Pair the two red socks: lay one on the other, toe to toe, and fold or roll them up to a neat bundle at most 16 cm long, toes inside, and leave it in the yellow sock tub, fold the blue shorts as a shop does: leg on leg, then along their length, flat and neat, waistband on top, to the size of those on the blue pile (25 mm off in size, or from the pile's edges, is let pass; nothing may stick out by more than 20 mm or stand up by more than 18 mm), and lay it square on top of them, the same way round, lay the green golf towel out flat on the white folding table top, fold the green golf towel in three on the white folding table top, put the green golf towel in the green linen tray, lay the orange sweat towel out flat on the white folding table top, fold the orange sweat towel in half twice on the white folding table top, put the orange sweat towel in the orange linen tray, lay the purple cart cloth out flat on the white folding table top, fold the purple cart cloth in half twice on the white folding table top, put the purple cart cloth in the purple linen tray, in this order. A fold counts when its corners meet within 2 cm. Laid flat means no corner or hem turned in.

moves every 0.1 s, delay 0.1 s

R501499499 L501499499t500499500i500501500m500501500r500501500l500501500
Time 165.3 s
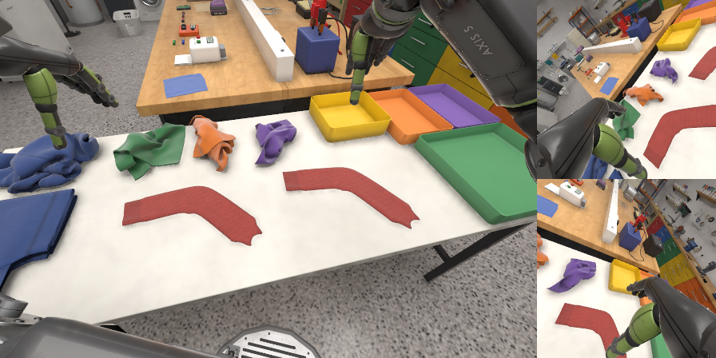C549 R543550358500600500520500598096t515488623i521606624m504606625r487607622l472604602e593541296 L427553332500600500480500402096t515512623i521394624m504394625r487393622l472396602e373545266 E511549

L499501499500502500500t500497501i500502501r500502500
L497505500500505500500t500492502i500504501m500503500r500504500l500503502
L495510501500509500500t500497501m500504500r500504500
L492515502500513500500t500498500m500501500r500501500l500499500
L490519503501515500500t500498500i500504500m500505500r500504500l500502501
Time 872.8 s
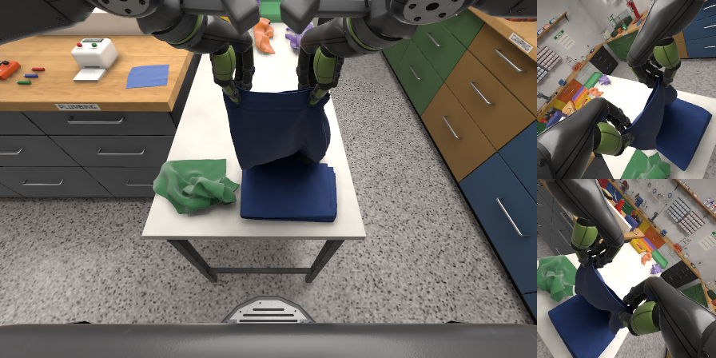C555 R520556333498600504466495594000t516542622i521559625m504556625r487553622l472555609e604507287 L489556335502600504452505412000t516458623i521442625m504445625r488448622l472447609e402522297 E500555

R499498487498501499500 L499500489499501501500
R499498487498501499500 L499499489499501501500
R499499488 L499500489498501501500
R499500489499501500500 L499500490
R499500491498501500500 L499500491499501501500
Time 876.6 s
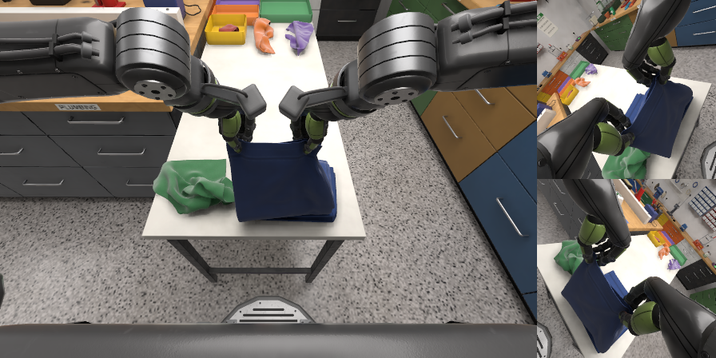C555 R520578326503600494458507590000t516542622i521559625m504556625r487553622l472555609e604515293 L488578326497600494452493412000t516458623i521443625m504445625r488449622l472447609e401530299 E500555

hold
hold
L500499498
hold
hold
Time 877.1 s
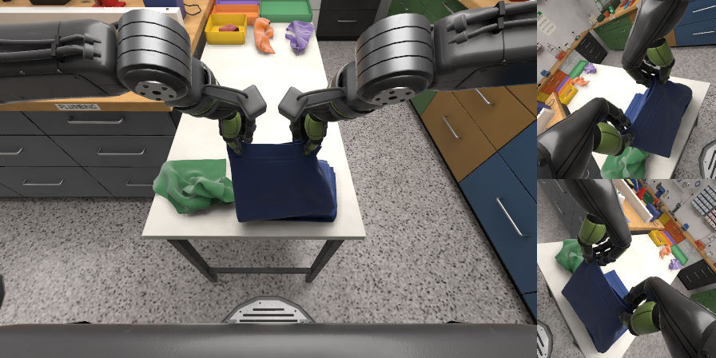C555 R520578326504600493457508590000t516542622i521559625m504556625r487553622l472555609e604514293 L488578326497600493452492412000t516458623i521443625m504445625r488449622l472447609e401530299 E500555

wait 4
R500503501 L500502503
R500507505500499500500 L500507507500500501500
R501511510 L500511511500501501500
R501514514499499500500 L500513514500502501500e502506503
R500516516 L500515516e503506503
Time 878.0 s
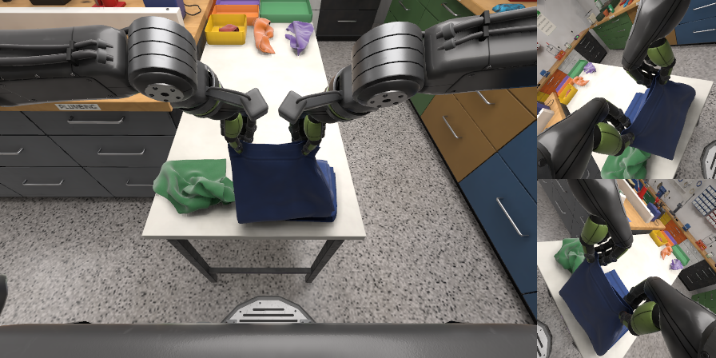C555 R520581329504600493457508590000t516542622i521559625m504556625r487553622l472555609e603516294 L488581330496600493452492413000t516458623i521443625m504445625r488449622l472447609e402532301 E500555

R500515518 L499515517499500500500
R500514518499500500500 L499515518499500501500
R500514518498500499500e492506510 L499514519499500501500
R499514519 L499514519498500501500
R499513520499500499500 L499514519
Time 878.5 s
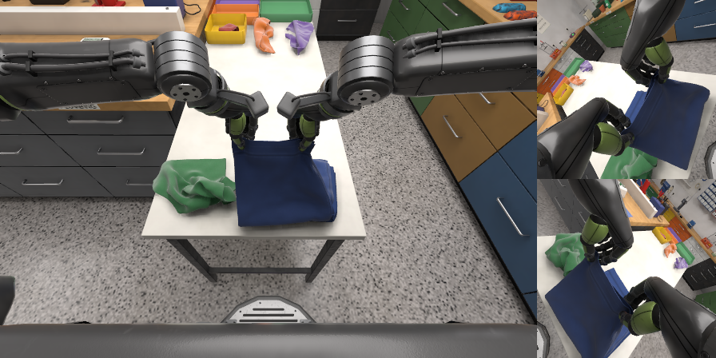C555 R520590338505599490456511589000t516542622i521559625m504556625r487553622l472555609e601521299 L488590340494599491451489414000t516458623i521443625m504445625r488449622l472447609e404536303 E500555

R499514520498500499500 L500516519499500501500
R499514520 L499515520499500501500
R500514519499500499500 L499515519499500501500
R500514519499500499500 L500515519499500501500
R499515518499500500500 L500515519499500501500
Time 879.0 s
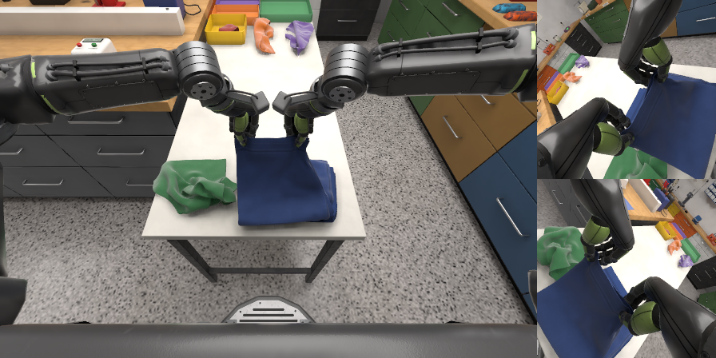C555 R520599350506599487456515589000t516542622i521559625m504556625r487553622l472555609e596527304 L488599351492599487451485414000t516458623i521443625m504445625r488449622l472447609e408541306 E500555

R500515518499501500500e488509509 L500515519499500501500
R500515518499501499500 L500515519499501501500
R499515518499501499500 L499515519499501500500
R499516518499501499500 L499516518498500501500
R500516518499500499500 L499516517
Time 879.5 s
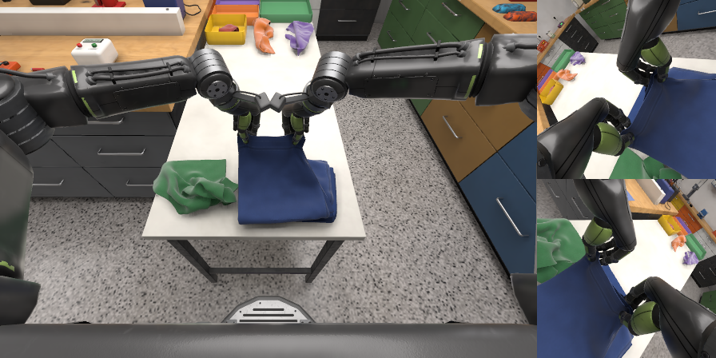C555 R519608360507598483457518589000t516542622i521559625m504556625r487553622l472555609e589533308 L488608362491598484450482415000t516458623i521443625m504445625r488449622l472447609e414547309 E500555

R500517516499500499500 L500517516499501501500
R500517515499500499500 L500517516499501501500
R500518515499500499500 L500518515499500501500
R500519515498500499500 L500519515499499501500
R500520514 L499520514499500501500
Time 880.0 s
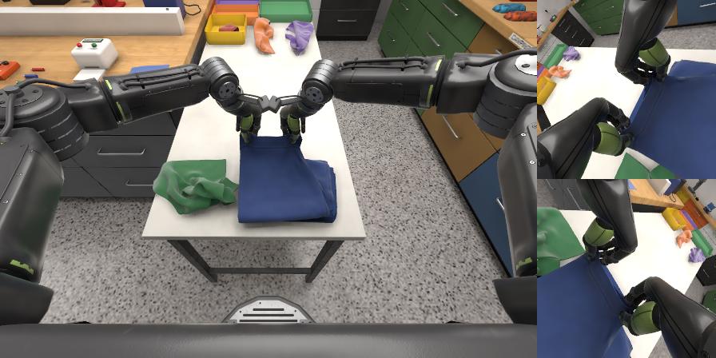C555 R519618370509598481458522588000t516542622i521559625m504556625r487553622l472555609e582541312 L488618371489598481450478416000t516458623i521443625m504445625r488449622l472447609e422553312 E500555

R500520513499501500500 L499519513499500501500e518510504
R501518511499501499500e484515504 L500517510499500501500
R501515508499500499500e485511503 L500514508
R500510505e489509502 L499510506500500500500
R500507503e493510501 L499507503
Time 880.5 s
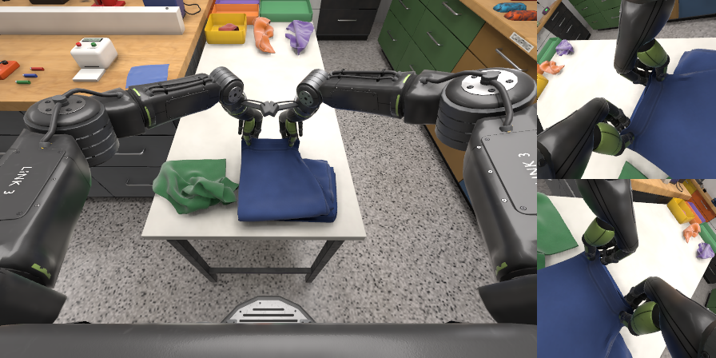C555 R519629377510597477458525587000t516542622i521559625m504556625r487553622l472555609e574549314 L488628378487597478451475417000t516458623i521443625m504445625r488449622l472447609e431558314 E500555

L500503501500500501500
hold
R501498498500500500500
hold
R500499499
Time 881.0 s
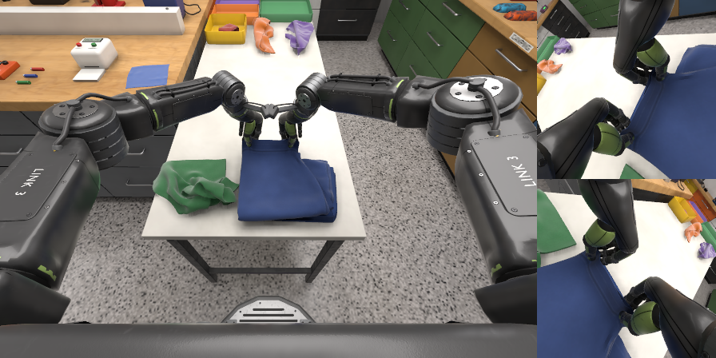C555 R519631378511597477458525587000t516542622i521559625m504556625r487553622l472555609e573551315 L488631379486597478451474417000t516458623i521443625m504445625r488449622l472447609e433560314 E500555

hold
hold
hold
R500492497501500500500 L499492497501500499500
R500485495502499500500 L500485495
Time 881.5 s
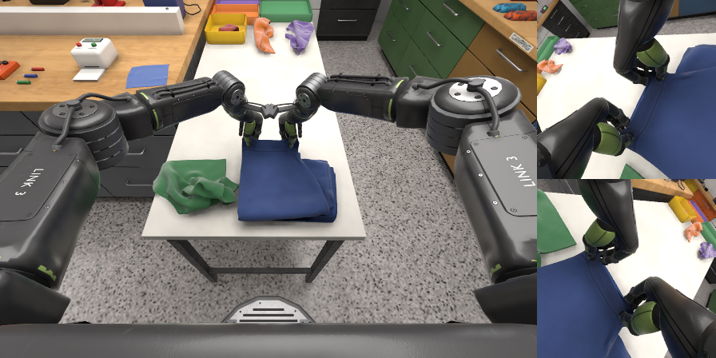C555 R519631378511597477458525587000t516542622i521559625m504556625r487553622l472555609e573551315 L488631379486597478451474417000t516458623i521443625m504445625r488449622l472447609e433560314 E500555

R500478494503499501500 L500478493502499498500
R500474493503499501500 L500474492503499498500
R500469492503499501500 L501470491504499498500
R500468491503500502500e511480496 L501467491504499498500
R501467492503500502500e510479495 L500466490503499497500
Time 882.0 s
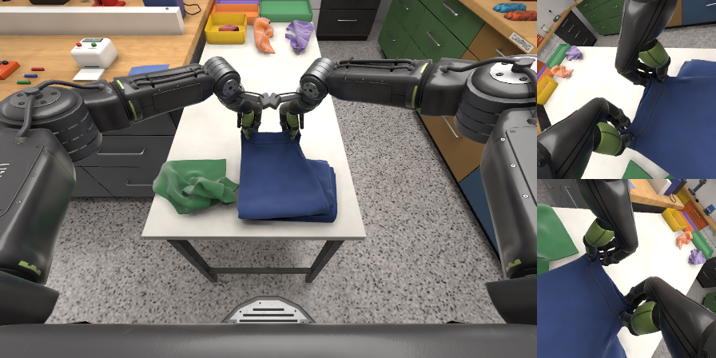C555 R519616375509598483457519588000t516542622i521559625m504556625r487553622l472555609e581541313 L488616376491598484452482414000t516458623i521443625m504445625r488449622l472447609e424552312 E500555

R501467492503500502500 L500467491503500498500
R500467491503500501500 L500468491503500498500e490483496
R500466491503501501500 L500466491503499498500
R500467490503501502500 L500467491502499498500
R500467490503501502500 L499467491502499499500
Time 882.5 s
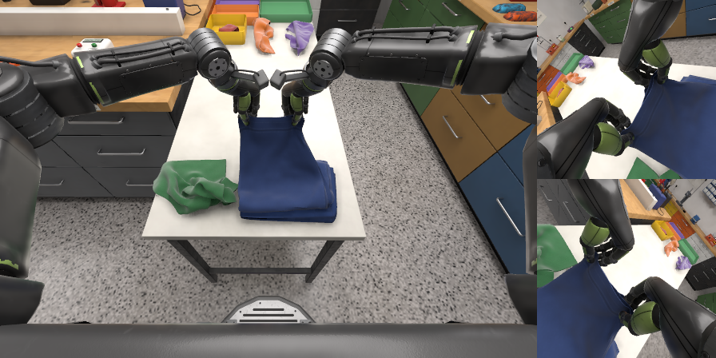C555 R519601371506599489457513589000t516542622i521559625m504556625r487553622l472555609e586532310 L488600372494599489452488413000t516458623i521443625m504445625r488449622l472447609e418544310 E500555

R500466492503501501500 L499466491503499499500
R500467493503501501500 L500467492503499498500
R500467493503501501500e504484493 L499468494502499498500
R501466494503501501500e503484492 L500466495503499498500
R501466496503501502500e503486493 L500466495503499499500e499484496
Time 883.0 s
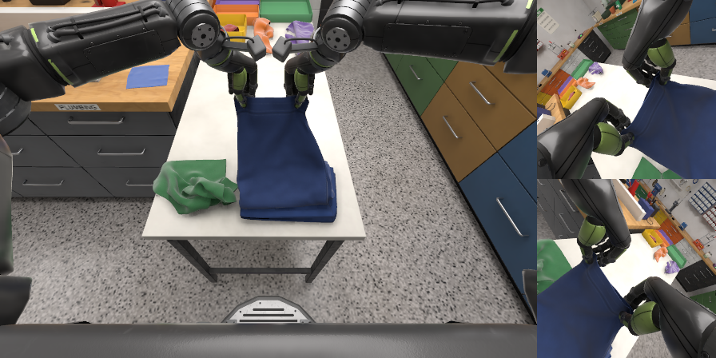C555 R519583368503600495459506591000t516542622i521559625m504556625r487553622l472555609e591524305 L488583369498600495453494412000t516458623i521443625m504445625r488449622l472447609e413537308 E500555

R501467496503501502500 L500467495503498499500e499483496
R501465496503501502500 L501466496503498498500
R501466496503500501500 L500467496503498498500
R501466497503500501500 L500466497503498498500
R501466498504501501500 L499467497503499499500
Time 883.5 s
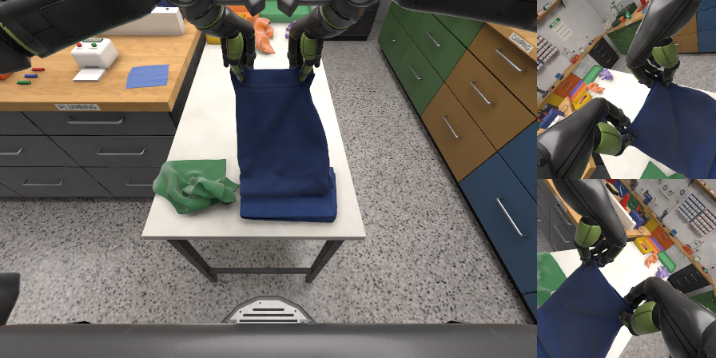C555 R520564367500600501459499591000t516542622i521559625m504556625r487553622l472555609e593516301 L488565368501600501457501410000t516458623i521443625m504445625r488449622l472447609e412529305 E500555

R501466497504501502500 L500467497504499499500
R501467497503500502500e499488493 L500467497504498498500e502485496
R501466499503500501500 L500465499504499498500
R501465500504499501500 L500465500503499499500
R501464503504499502500 L501464503503499499500
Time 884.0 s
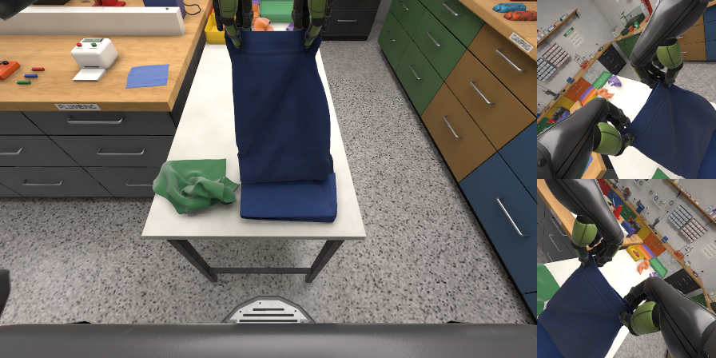C555 R520546367497600507460492591000t516542622i521559625m504556625r487553622l472555609e594510297 L488546367504600508459509409000t516458623i521443625m504445625r488449622l472447609e412521303 E500555

R502464507504499502500 L502465505504499498500
R502467509504499501500 L502468507504499498500
R502471510504499502500 L501472510504499498500
R502476515504500502500e491496503 L501476515504500498500e512492502
R502481522505500502500e487498506 L501480521505500498500e514494503
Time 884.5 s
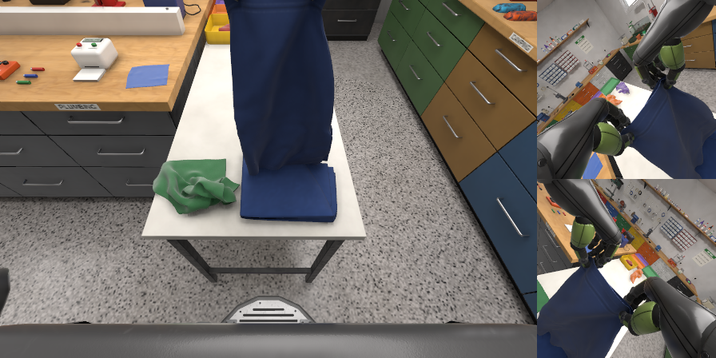C555 R521529372494599514459484590000t516542622i521559625m504556625r487553622l472555609e591507296 L489529373507599514461516409000t516458623i521443625m504445625r488449622l472447609e417515303 E500555

R502485527505500502500e485502509 L501484527506500498500
R502490531506500502500e485506512 L501489531506500498500
R502494531507500503500e487508512 L502494532506500497500
R503498530507501503500 L503498530507499497500
R505499529507501503500 L504500528508499497500
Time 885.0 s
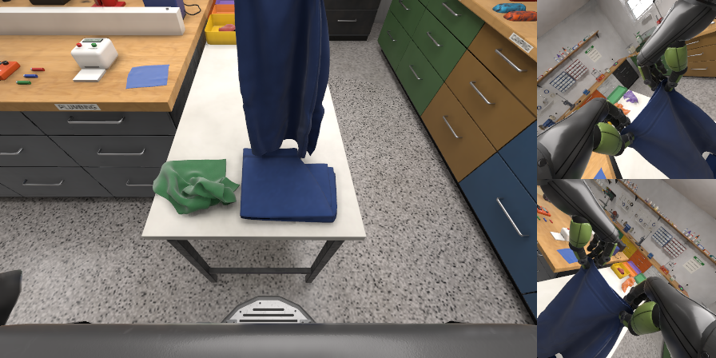C555 R522524389489596524460474588000t516543622i521559625m504556625r487553622l472555609e585508300 L490524389511597524462526411000t516458623i521443625m504445625r488449622l472447609e426514305 E500555

R506499528508501504500 L505499527508499497500
R507500528509501504500 L505500528508499497500
R508501528509501504500 L507500528509499496500
R509502528510501504500 L508501528510498495500
R511503528511502504500 L510503529512498495500
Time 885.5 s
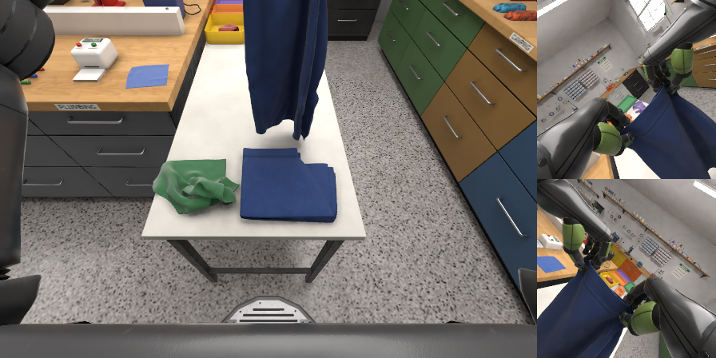C555 R525525406483591538464458583000t516543622i521559625m504556625r487553622l472555609e580514305 L494524406517591538465541416000t516458623i521443625m504445625r488449622l472447609e435519310 E500555

R513505528512502505500e496516508 L512505528512498496500
R514507526512502505500 L513506526512498496500
R513510523511502504500 L512509523512498496500
R511513519510502504500 L510512519510498496500
R507516514508502503500 L507514514508498497500
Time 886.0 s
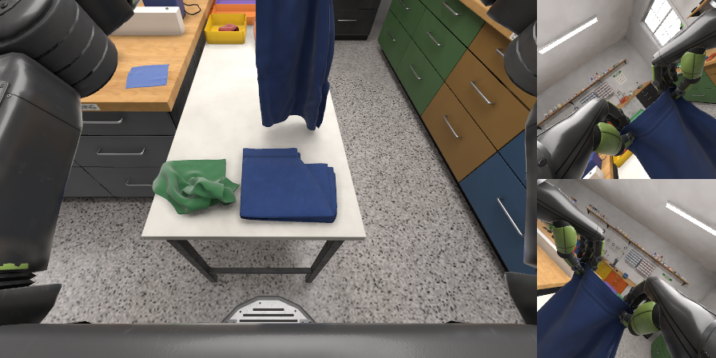C555 R532529423478580556470440574000t516543622i521559625m504556625r487553622l472555609e579523309 L501528422521580556472560425000t516458623i521443625m504445625r488449622l472447609e446526313 E500555

R505517509505501502500 L505516509506499498500
R503514505503501501500 L503513504504499498500
R502510501503501501500 L501509501
R500504498 L499504498
L499501496501500500500
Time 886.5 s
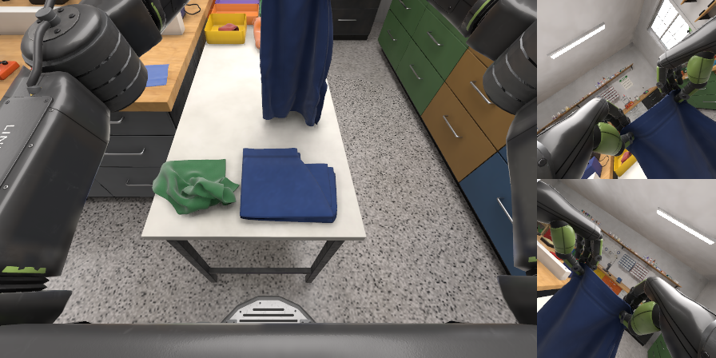C555 R535537428477574563474433569000t516543622i521559625m504556625r487553622l472555609e580531311 L503535428523575563475566430000t516458623i521443625m504445625r488449622l472447609e452532314 E500555

L499499495
hold
hold
hold
hold
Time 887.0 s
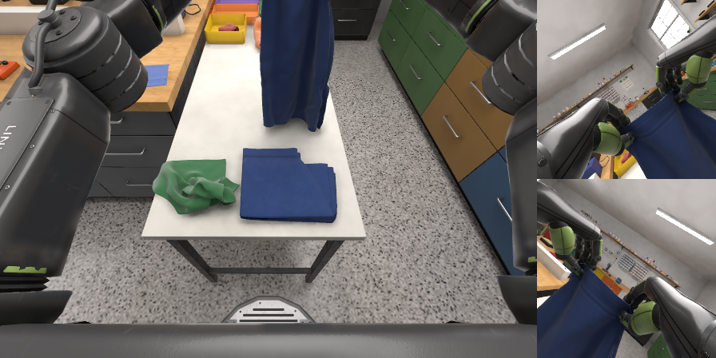C555 R535537428477574563474433569000t516543622i521559625m504556625r487553622l472555609e580531311 L503535428523574563475567430000t516458623i521443625m504445625r488449622l472447609e451532314 E500555

R498499496
R497499495
R498498495
hold
hold
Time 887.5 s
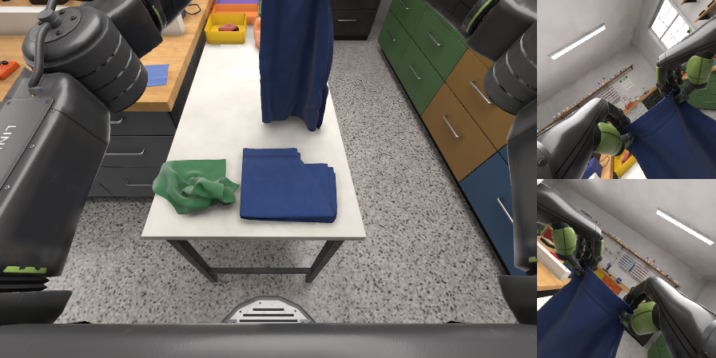C555 R535537428477574563474433569000t516543622i521559625m504556625r487553622l472555609e580531311 L503535428523574563475567430000t516458623i521443625m504445625r488449622l472447609e451532314 E500555

hold
hold
hold
hold
hold
